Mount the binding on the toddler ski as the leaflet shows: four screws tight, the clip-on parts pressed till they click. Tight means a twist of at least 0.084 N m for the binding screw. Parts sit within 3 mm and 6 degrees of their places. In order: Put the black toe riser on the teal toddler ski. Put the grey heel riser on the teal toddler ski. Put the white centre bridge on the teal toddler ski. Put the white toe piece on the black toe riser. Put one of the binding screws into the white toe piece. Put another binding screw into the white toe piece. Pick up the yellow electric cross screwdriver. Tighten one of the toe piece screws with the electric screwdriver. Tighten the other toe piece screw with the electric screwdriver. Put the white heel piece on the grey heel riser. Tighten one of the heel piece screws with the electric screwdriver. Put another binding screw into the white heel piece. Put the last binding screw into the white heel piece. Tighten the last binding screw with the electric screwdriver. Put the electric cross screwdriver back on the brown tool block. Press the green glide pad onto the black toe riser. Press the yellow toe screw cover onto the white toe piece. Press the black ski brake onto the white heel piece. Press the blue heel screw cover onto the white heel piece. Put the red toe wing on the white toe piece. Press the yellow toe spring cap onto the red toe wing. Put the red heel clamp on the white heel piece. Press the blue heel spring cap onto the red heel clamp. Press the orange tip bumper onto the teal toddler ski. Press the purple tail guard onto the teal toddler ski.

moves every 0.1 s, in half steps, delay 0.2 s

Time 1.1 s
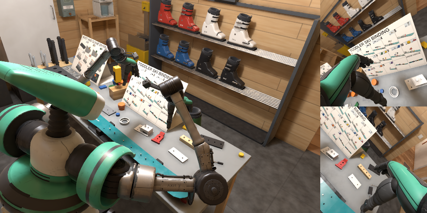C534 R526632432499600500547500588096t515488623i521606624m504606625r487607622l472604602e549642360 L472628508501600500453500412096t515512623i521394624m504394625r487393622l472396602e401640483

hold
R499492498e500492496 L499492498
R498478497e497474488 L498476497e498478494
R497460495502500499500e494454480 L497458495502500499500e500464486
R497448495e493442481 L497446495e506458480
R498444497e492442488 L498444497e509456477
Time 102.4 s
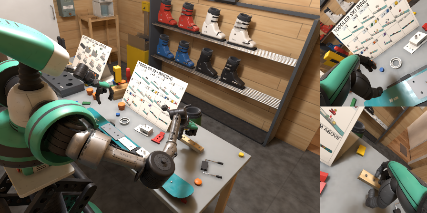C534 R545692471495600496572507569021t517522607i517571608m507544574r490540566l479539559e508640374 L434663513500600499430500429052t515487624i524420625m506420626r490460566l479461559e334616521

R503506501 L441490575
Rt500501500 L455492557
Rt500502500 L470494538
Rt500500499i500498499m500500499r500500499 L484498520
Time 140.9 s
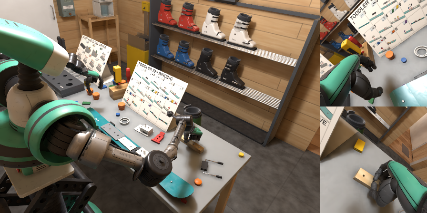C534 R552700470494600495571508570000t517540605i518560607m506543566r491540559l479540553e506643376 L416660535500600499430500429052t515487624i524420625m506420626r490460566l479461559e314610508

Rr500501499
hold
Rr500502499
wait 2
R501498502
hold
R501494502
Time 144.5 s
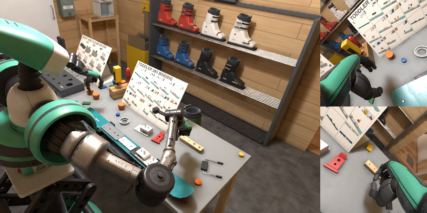C534 R533680452496600494555507583000t517540606i518560607m506545564r490543557l478541552e507632352 L416660535500600499430500429052t515487624i524420625m506420626r490460566l479461559e314610508

R463500464498488501500
R461500465500488500500
R461500465500488500500
R462500463498488501500
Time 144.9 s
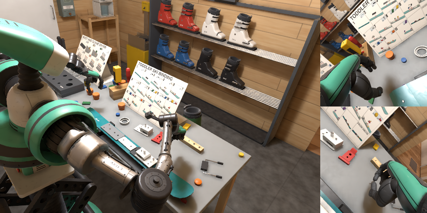C534 R525680444496600494548508587000t517540606i518560607m506545564r490543557l478541552e504627343 L416660535500600499430500429052t515487624i524420625m506420626r490460566l479461559e314610508

R462500463498490501500i500499500
R463500464501490502500m500500501l500500501
R463500464501488502500t500501499m500499502r500499502l500499502
R462500463498488501500
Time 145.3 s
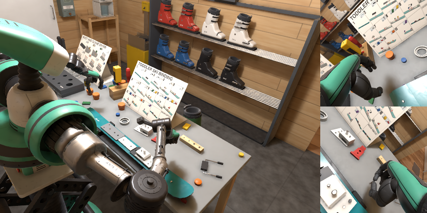C534 R517680437496600493541508591000t517540606i518560607m506545564r490543557l478541552e501620334 L416660535500600499430500429052t515487624i524420625m506420626r490460566l479461559e314610508

R460500464498490501500t500501500m500500502r500499502l501499502
R461500465500490500500
R463502464501488502500
R463502464501488502500m500500501
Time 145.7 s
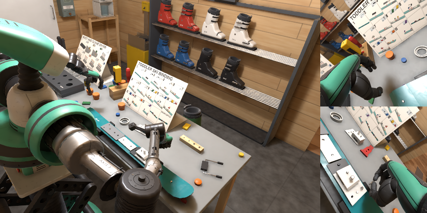C534 R509680429497600493534508594000t517540606i518560607m506544567r490541560l479540554e497611328 L416660535500600499430500429052t515487624i524420625m506420626r490460566l479461559e314610508

R467506467498490501500
R470512472498492501500
R481518481500494500500
R490518492
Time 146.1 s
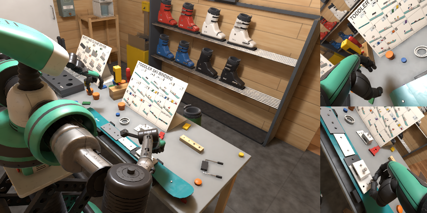C534 R502681422497600493526508596000t517540606i518560607m506544568r490541560l479540554e492601323 L416660535500600499430500429052t515487624i524420625m506420626r490460566l479461559e314610508

R499512498
hold
hold
hold
